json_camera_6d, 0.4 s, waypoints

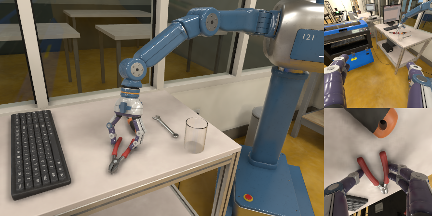R -119 111 786, -12 99 12, 94 15 -30, 55, tips 0 -41 145, 12 32 146, -12 30 146. L 786 -23 478, -92 39 6, -8 -33 94, 126, tips 0 75 145, 12 -74 147, -12 -74 147. Camera 477, 5 -89 -45
{"right": {"position": [-0.119, 0.111, 0.786], "rotation": [0.316, -0.080, 0.945, 0.941, 0.149, -0.302], "gripper": 0.055, "thumb": [0.000, -0.041, 0.145], "index": [0.012, 0.032, 0.146], "middle": [-0.012, 0.030, 0.146]}, "left": {"position": [0.786, -0.023, 0.478], "rotation": [-0.386, -0.858, -0.338, -0.080, -0.334, 0.939], "gripper": 0.126, "thumb": [0.000, 0.075, 0.145], "index": [0.012, -0.074, 0.147], "middle": [-0.012, -0.074, 0.147]}}

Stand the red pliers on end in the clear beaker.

{"right": {"position": [-0.114, 0.111, 0.786], "rotation": [0.334, -0.071, 0.940, 0.934, 0.158, -0.320], "gripper": 0.032, "thumb": [0.000, -0.029, 0.144], "index": [0.012, 0.020, 0.145], "middle": [-0.012, 0.019, 0.144]}, "left": {"position": [0.786, -0.023, 0.478], "rotation": [-0.385, -0.861, -0.334, -0.077, -0.331, 0.941], "gripper": 0.126, "thumb": [0.000, 0.075, 0.145], "index": [0.012, -0.074, 0.147], "middle": [-0.012, -0.074, 0.147]}}
